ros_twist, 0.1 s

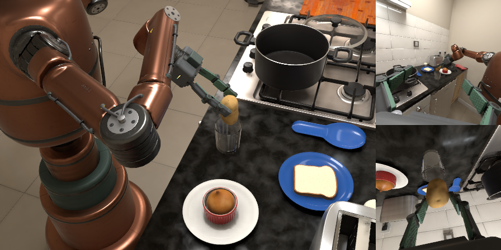R 471 -430 182, 57 -53 -63, 64 76 -6, 64. L 516 117 350, -4 -100 -8, -99 5 -15, 138. Camera 96 -1157 930, 23 66 -71, 92 -39 -6

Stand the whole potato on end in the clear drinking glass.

right_twist: {linear: {x: -0.010, y: 0.006, z: -0.115}, angular: {x: 0.00, y: 0.00, z: 0.00}}
right_gripper: {position: 0.040}
left_twist: {linear: {x: 0.000, y: 0.000, z: 0.000}, angular: {x: 0.00, y: 0.00, z: 0.00}}
left_gripper: {position: 0.138}
